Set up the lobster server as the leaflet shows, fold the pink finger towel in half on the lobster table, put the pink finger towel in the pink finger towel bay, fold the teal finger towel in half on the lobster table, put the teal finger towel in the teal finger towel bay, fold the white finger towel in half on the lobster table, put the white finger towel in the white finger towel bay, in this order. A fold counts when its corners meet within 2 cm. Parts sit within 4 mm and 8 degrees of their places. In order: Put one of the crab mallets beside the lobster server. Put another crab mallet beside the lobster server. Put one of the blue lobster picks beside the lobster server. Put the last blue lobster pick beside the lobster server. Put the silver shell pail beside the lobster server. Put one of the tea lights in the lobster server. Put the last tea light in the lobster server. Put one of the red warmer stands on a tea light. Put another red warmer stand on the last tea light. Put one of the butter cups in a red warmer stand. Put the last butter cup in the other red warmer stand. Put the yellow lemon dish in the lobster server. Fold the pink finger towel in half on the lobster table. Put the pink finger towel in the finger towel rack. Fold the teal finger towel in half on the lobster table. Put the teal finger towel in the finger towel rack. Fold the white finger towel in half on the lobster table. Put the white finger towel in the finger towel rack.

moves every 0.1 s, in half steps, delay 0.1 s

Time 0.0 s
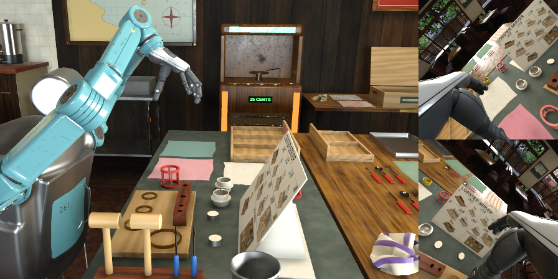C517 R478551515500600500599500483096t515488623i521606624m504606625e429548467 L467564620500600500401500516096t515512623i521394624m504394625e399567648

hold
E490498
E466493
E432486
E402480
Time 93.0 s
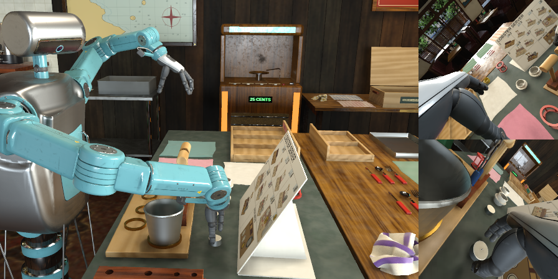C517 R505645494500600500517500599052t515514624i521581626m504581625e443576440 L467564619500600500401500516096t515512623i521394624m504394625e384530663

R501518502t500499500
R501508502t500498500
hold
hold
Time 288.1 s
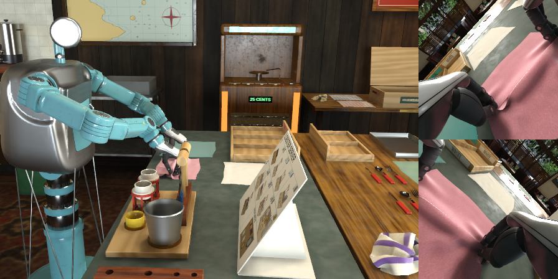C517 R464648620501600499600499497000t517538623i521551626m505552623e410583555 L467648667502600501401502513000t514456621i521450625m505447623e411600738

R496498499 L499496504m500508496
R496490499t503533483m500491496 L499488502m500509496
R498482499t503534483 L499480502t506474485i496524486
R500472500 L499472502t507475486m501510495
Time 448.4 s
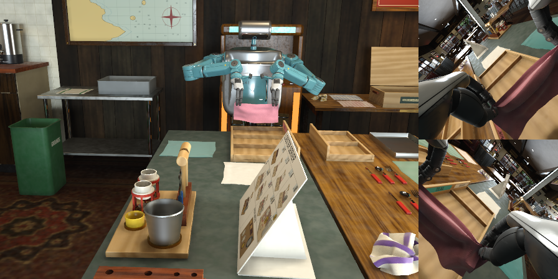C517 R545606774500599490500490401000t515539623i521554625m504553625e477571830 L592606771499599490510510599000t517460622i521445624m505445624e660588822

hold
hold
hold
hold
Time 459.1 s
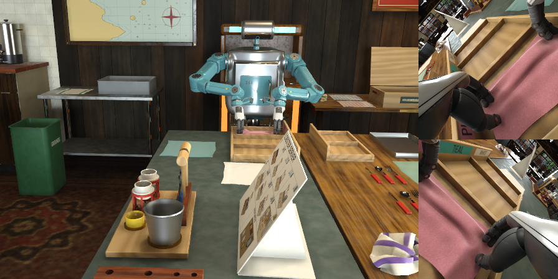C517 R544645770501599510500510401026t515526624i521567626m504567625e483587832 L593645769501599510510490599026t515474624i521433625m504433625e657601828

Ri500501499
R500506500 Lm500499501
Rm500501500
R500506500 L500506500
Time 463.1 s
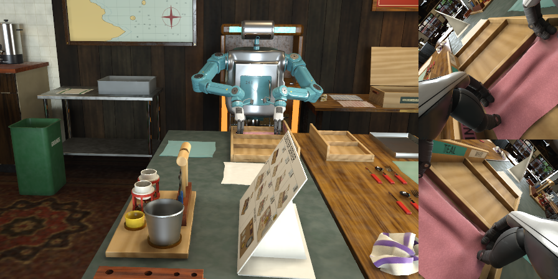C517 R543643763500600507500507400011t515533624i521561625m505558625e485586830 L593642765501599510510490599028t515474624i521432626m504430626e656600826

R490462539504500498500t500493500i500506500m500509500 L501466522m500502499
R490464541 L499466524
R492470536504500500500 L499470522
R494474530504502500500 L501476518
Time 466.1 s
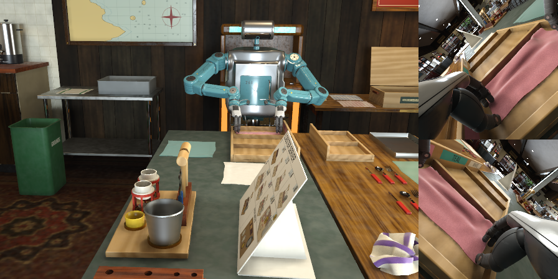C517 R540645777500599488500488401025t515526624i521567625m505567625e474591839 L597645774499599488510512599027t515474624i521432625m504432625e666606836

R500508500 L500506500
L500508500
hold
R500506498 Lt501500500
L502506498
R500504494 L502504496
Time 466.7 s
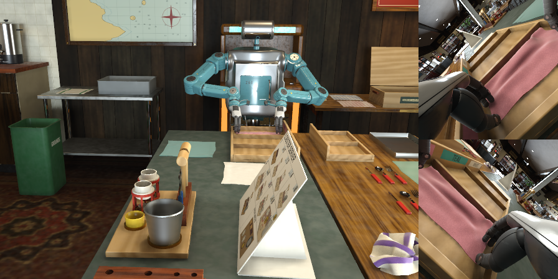C517 R540645777500599488500488401025t515527624i521567625m505567625e474591839 L597645774499599488510512599026t514473624i521432625m504432625e666606836

R499504490 L502504494
R499504488 L500504494t501500500
R497502488 L500504494
R497502486t500499501 L500504492t501500500
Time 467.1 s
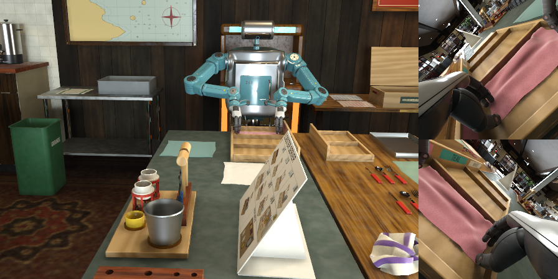C517 R540645775500599488500488401025t515526624i521567625m505567625e475591838 L597645773499599488510512599027t515474624i521432625m504432625e666606835

R499504486
R499504490 L500504494
R500504494t500501500
L500502496
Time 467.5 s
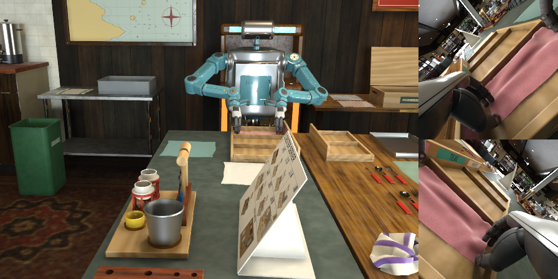C517 R540645773500599488500488401027t515525625i521567625m505567625e475591838 L597645772499599488510512599027t515474624i521432625m504432625e666606835

hold
R498504498
Rt500502500
hold
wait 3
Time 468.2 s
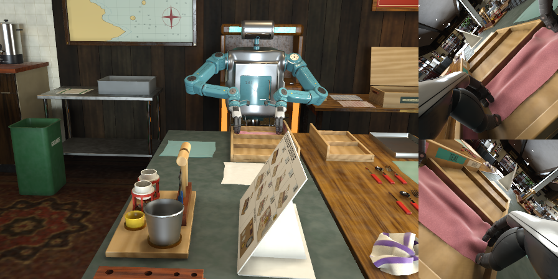C517 R540645773500599488500488401025t515527625i521567625m505567625e475591838 L597645772499599488510512599027t515474624i521432625m504432625e666606835

R498492500t501500499 L502492500t501499501
R498480498 L500480500
R498464496502500500500 L496464496502500500500
R496454496506500500500t500499500 L490454495506502500500t499500499
R492450492508500500500 L486450491510502499500
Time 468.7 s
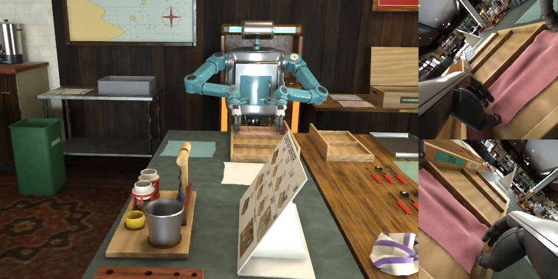C517 R540639772500599489500489401025t516527624i521567625m505567625e474588837 L596639772499599489510511599026t516473625i521432625m504432625e665603833

R488450491510500499500 L481450487512500499500
R488454493512500499500 L481454489510500499500
R490460493510500499500 L486460493508500500500
R494470494508500500500 L490470495508500500500
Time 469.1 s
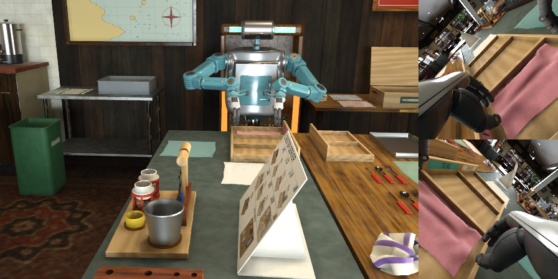C517 R537629771501600497500497400025t516527624i521567625m505567625e474582835 L593629770500600496511504599026t515473624i521432625m504432625e660599827

R496480496 L492480494506500500500
R498490498502500500500
L500496500
L500500500
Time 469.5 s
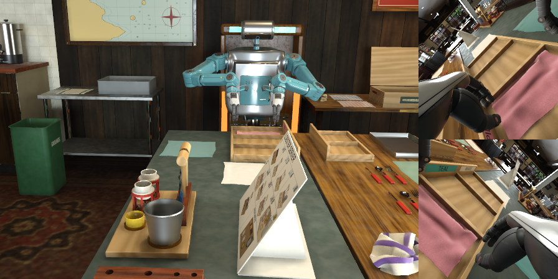C517 R536626771501600500500500400025t516527624i521567625m505567625e474581835 L591626769500600500511500599026t515474624i521432625m504432625e658597826

L500500500
hold
hold
R504510506498500500500t500501500i500498500m500498500e498498500
R509520514494500502500t500504500i500496500m500496500
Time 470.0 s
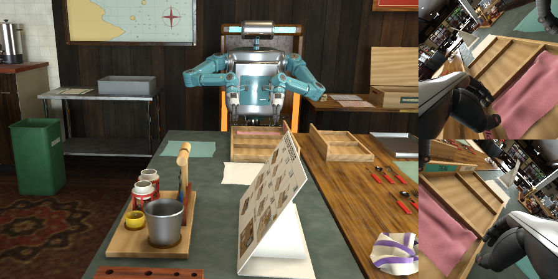C517 R537626771501600500500500400025t516527624i521567625m505567625e473580835 L591626769500600500511500599026t515474624i521432625m504432625e658597826

R511530521492500500500
R515538529490500501500i500496500m500496500
R518546531488500501500t499503500i500496500m500496500
R518548531488500501500t499503500i500496500m500496500
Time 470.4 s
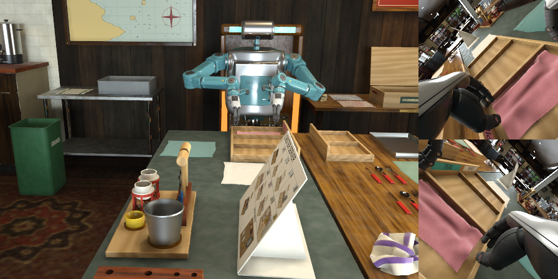C517 R539633775500600493500493400017t516530624i521562625m505563625e473586837 L591626769500600500511500599026t515474624i521432625m504432625e658597826

R513546521t500503500
R507542512496500500500t500501500m499500500
R502532504t501506499i500496499m500498500
R500522502t501500500i499500500m500501500
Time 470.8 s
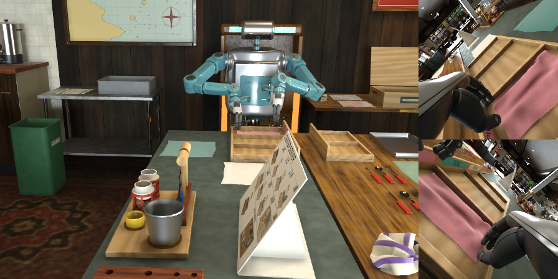C517 R542642779500599488500488401011t515533624i521559625m504560625e474591839 L591626769500600500511500599026t515474624i521432625m504432625e658597826

R500514500t500505499i500497499m500498500
Rt499499501i500502501m500500501
Rt499499501
Rm500501500
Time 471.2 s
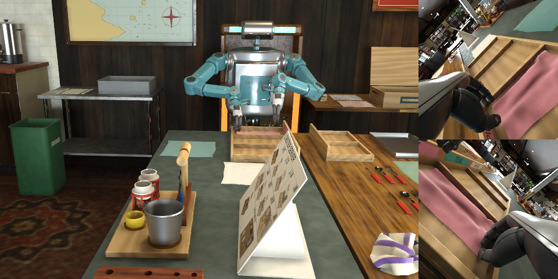C517 R542645779500599488500488401009t515535625i521559626m504559626e474592839 L591626769500600500511500599026t515474624i521432625m504432625e658597826

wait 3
R500502500
R500506500
R500508500
R500508500
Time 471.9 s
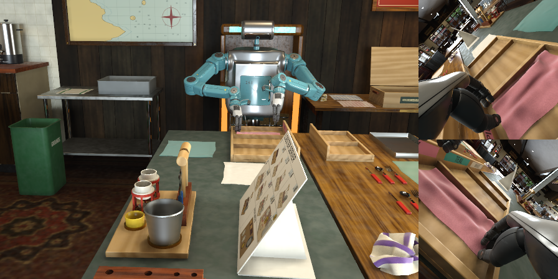C517 R542645779500599488500488401009t515535625i521559626m504560625e474592839 L591626769500600500511500599026t515474624i521432625m504432625e658597826

hold
R500506498
R500506496t501499500
R500504492
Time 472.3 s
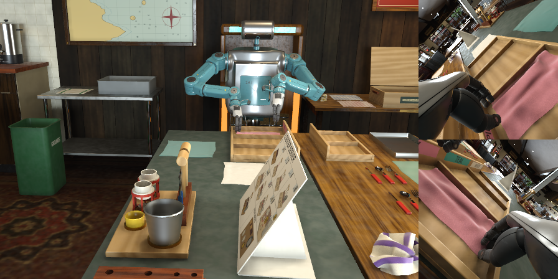C517 R542645779500599488500488401009t514535624i521559626m504560625e475592839 L591626769500600500511500599026t515474624i521432625m504432625e658597826

R499504490
R497504488
R497502488
R497502488
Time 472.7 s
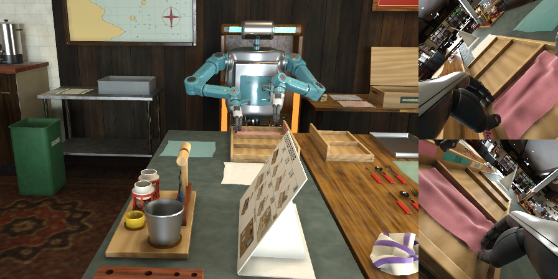C517 R542645777500599488500488401010t515534624i521559626m504560625e475592839 L591626769500600500511500599026t515474624i521432625m504432625e658597826

R499502488
R499502490
hold
hold
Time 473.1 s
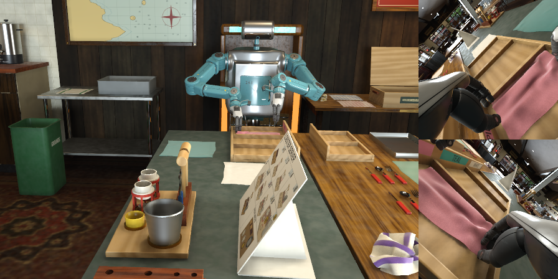C517 R542645775500599488500488401010t515534624i521559626m504560625e476592838 L591626769500600500511500599026t515474624i521432625m504432625e658597826

R498504498
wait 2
R500504498t500497500i500503500m500502500
R500504492504500500500t500493500i500506500m500506500
R499504488508502498500t500492500
R499504490t500492500
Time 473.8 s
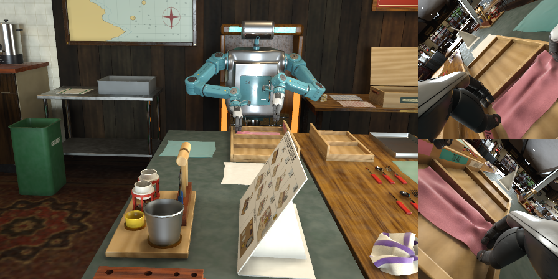C517 R541645773501600491500491400019t515530624i521563625m504564625e476592837 L591626769500600500511500599026t515474624i521432625m504432625e658597826

R500502496502500500500i500503500
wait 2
Rt500499500i500499500
Rt501506499i500495499m500498499
Rt501512498i500492498m500496499
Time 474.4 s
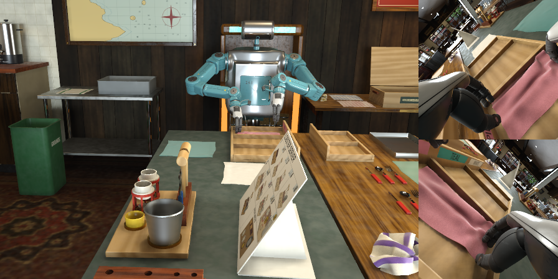C517 R541645773501600492500492400024t515526624i521565625m504565625e477591837 L591626769500600500511500599026t515474624i521432625m504432625e658597826

Rt501514497i500492498m500496499
Ri500494498m500496499
Rt500503500i500497500
Rt500498501i500500501m500499500
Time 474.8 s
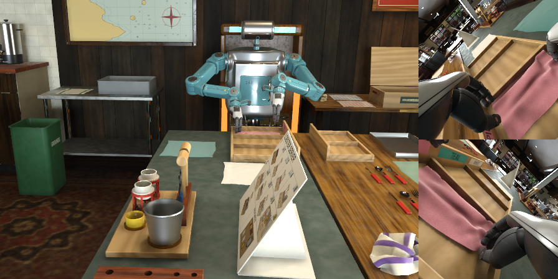C517 R541645773501600492500492400004t516539621i521556623m504561624e477592837 L591626769500600500511500599026t515474624i521432625m504432625e658597826

Rt499496502i500502501m500500501
R502500494502500500500t499494501i500505501m500503501
R503502490504500500500t499489502i500511501m500508501
R504500492t500486502i500513501m500511501
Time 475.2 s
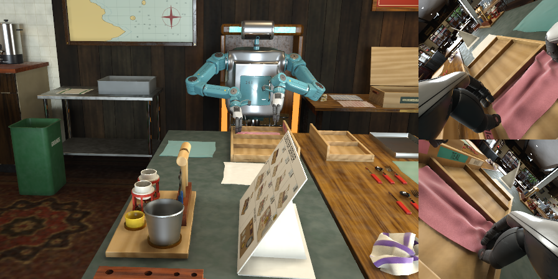C517 R542645772501600493500493400014t515533623i521561625m504563625e478591836 L591626769500600500511500599026t515474624i521432625m504432625e658597826

Rt500487502i500512501m500509501
Rt500490501i500509501m500505500
Rt500494500i500506500
hold
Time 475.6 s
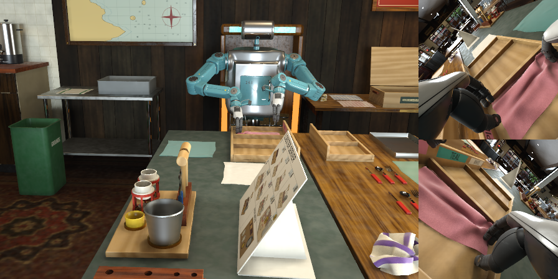C517 R542645772501600493500493400036t515522625i521574625m504572625e478591836 L591626769500600500511500599026t515474624i521432625m504432625e658597826

Rt500496500
Rt500497500i500499500
R498504496502500502500t500491500i500504500m500506500
R495504486t500488499i500505500m500507500
R495504486502500502500t500488499i500505500m500506500
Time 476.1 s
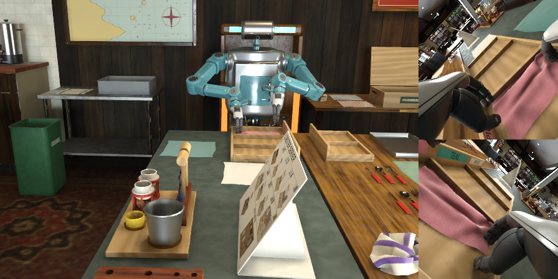C517 R542645771500600494500494400043t516518624i521576625m504575625e479591836 L591626769500600500511500599026t515474624i521432625m504432625e658597826

R496504492502500500500t499491500i500504500
hold
hold
Rt499500500
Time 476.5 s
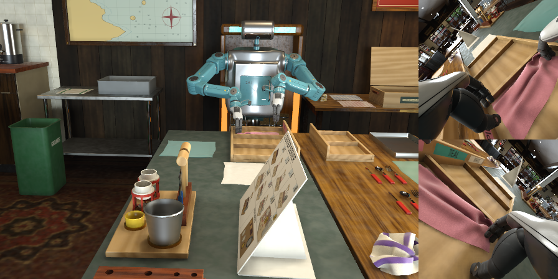C517 R541645770500600495500495400056t516509624i521581625m504580625e479591835 L591626769500600500511500599026t515474624i521432625m504432625e658597826

Rt498501500
Rt498502501
Rt499503501i500498501m500497500
R498502498506500502500t499510500i500492500m500492500
R498502496512498501500t500512500i500488500m500488500
R500502498516498499500t500512500i500489500m500495500
R500502502516500499500t500510500i500495500m500495500
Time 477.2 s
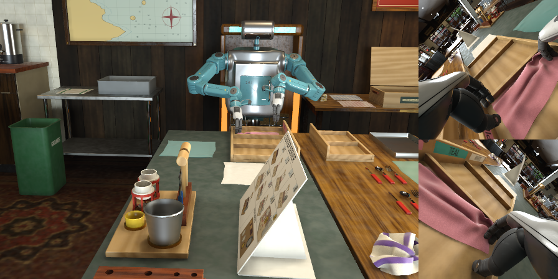C517 R541645769500600501501501400038t515518624i521573626m504570625e480589834 L591626769500600500511500599026t515474624i521432625m504432625e658597825

R500502506514500501500t500503500i500496500
R501502512512500501500t500504500
R501502516512500499500t500503499i500495499
R501504520512500499500t500502500i500499500
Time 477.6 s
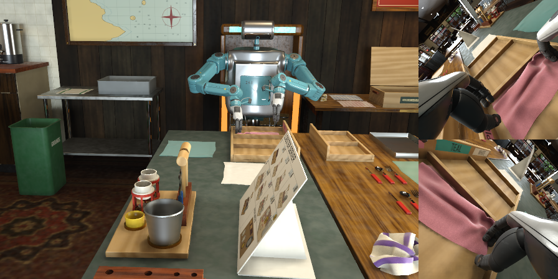C517 R541645771500599510500510401027t515525625i521568626m504567625e481588833 L591626769500600500511500599026t515474624i521432625m504432625e658597826

R499502520512500499500
R499500522510500501500
R501502522510500501500
R501502522510500499500i500501500
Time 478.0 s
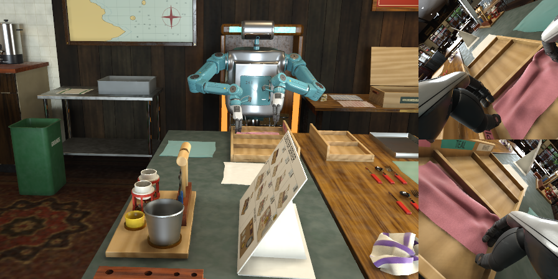C517 R541644776500599517500517401025t515526625i521567625m504567625e480588833 L591626769500600500511500599026t515474624i521432625m504432625e658597826

R501502522508500500500
R499502522508500500500
R501500520508500500500
R499502516506500502500
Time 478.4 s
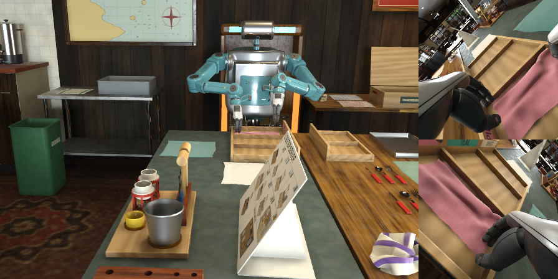C517 R541644780500597523500523403026t515526625i521567625m504567625e479588834 L591626769500600500511500599026t515474624i521432625m504432625e658597826

R501502512504500502500
R500502508504500500500
R500502506
hold
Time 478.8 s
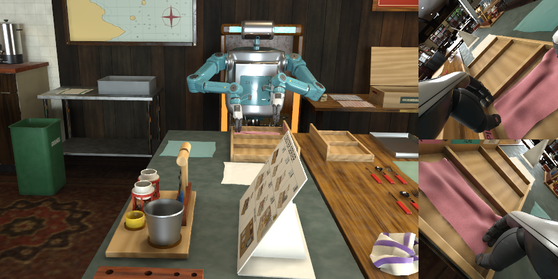C517 R542644782500597525500525403026t515526625i521567625m504567625e479588834 L591626769500600500511500599026t515474624i521432625m504432625e658597826

hold
hold
R500490500
R498476498498500500500
R491462488492500500500
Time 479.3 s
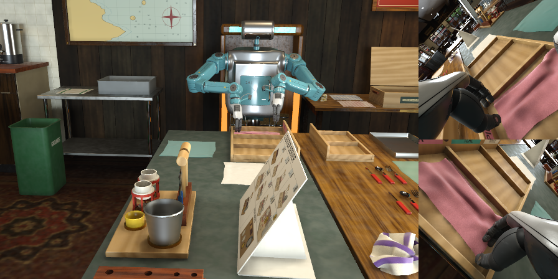C517 R542643783500597525500525403026t515526625i521568625m504567625e479587834 L591626769500600500511500599026t515474624i521432625m504432625e658597826

R487454479486500501500
R480450469480500499500
R476452465478500499500
R478458467478500501500
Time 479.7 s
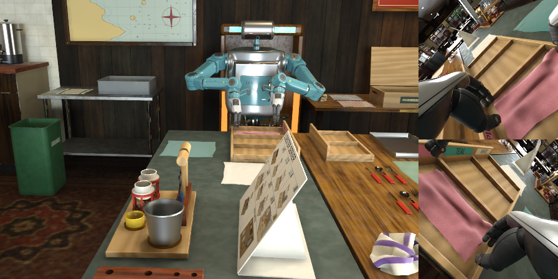C517 R538633777500599514500514401026t515526625i521568625m504567625e475583835 L591626769500600500511500599026t515474624i521432625m504432625e658597826

R483466471482500501500
R487474479486500499500
R489480485490500499500
R494490492494500500500
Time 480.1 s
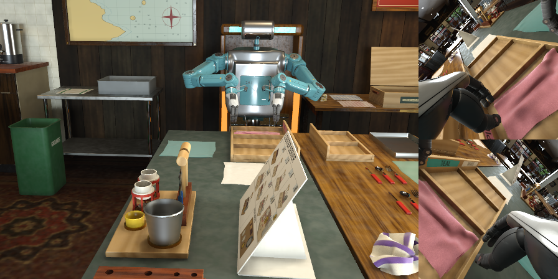C517 R535626771500600502500502400026t515526625i521568625m504567625e473582836 L591626769500600500511500599026t515474624i521432625m504432625e658597826

hold
hold
L504510506498500500500t500498500i500502500m500503500
L509522512494500500500t500496500i500504500m500505500
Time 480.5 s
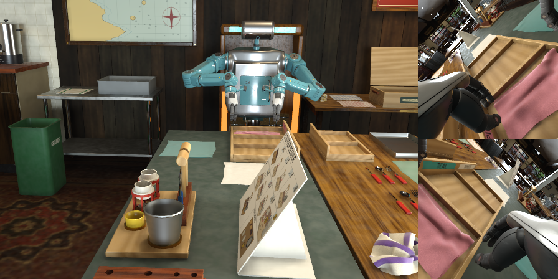C517 R534626771500600500500500400026t515526625i521568625m504567625e473582836 L591626769500600499511501599026t515473624i521433625m504432625e658598826

R500500500 L513532519492500500500i500504500m500505500e525516519
L515540525490500501500t500497500i500504500m500505500e529520525
L515548527488500501500t500497500i500504500m500504500e532526532
L513550527488498503500t500497500i500504500
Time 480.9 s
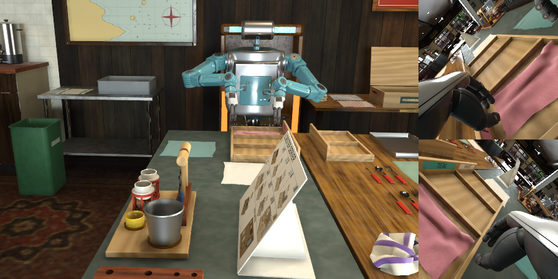C517 R534626771500600500500500400026t515526625i521568625m504567625e472582836 L594633774500600493511507599017t515469624i521437625m504439625e664602831

L509546520492498500500t500497500
L504540510496500500500i500502499m500502499
L502532502i500501500m499500500
L502522500t500498500i500502500m500501500
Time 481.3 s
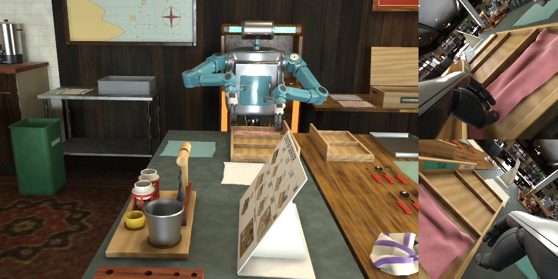C517 R534626771500600500500500400026t515526625i521568625m504567625e472582836 L596642777499599488510512599010t515466624i521441625m504441625e667606836

L500512500t500493498i500505499m500502499
Lt499500500i500499500m500499500
Lt500502501
Lt500503501i500497501m500499501
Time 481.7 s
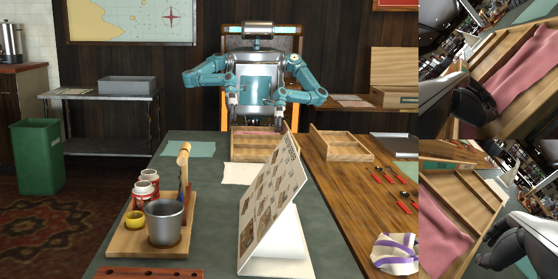C517 R534626771500600500500500400026t515526625i521568625m504567625e472582836 L596645777499599488510512599007t515463623i521443625m504441625e666607836

hold
L500500500
L500504498
L500506498
L500506498
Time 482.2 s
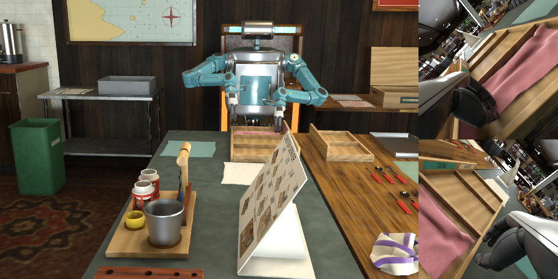C517 R534626771500600500500500400026t515526625i521568625m504567625e473582836 L596645776499599488510512599010t515465624i521441625m504441625e666607837

L500508500
L500506500
hold
L500504496t500501501
L500504494
